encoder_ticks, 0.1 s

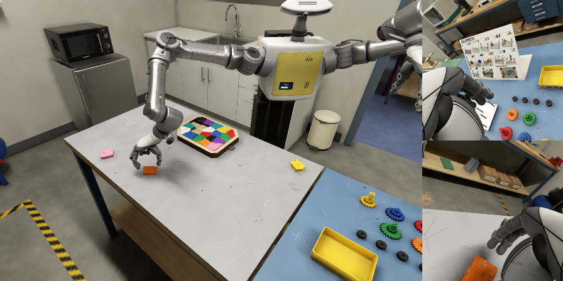R joints 63 103 -90 93 -117 65 -74, 441 -708 895, 0 -2 -100, 5 -100 2, 65, tips 12 10 134, 26 92 135, 7 92 135, -11 43 71. L joints 103 61 -68 119 80 -89 80, 615 117 1240, 0 0 -100, -100 0 0, 104, tips 9 10 133, 25 -112 135, 7 -113 135, -11 -113 131. Torso joints 705. Base. Camera 1199 -510 1543, -81 7 -58, 9 100 0
2759,3218,1018,3103,715,2790,1208,65,12,10,134,26,92,135,7,92,135,-11,43,71,3215,2747,1279,3397,2963,1035,2962,104,9,10,133,25,-112,135,7,-113,135,-11,-113,131,705,0,0,2048

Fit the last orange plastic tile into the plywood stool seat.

2755,3211,1017,3099,712,2785,1213,66,12,10,134,26,92,135,7,92,135,-11,44,70,3215,2746,1279,3396,2963,1035,2962,104,9,10,133,25,-112,135,7,-113,135,-11,-113,131,705,0,0,2048
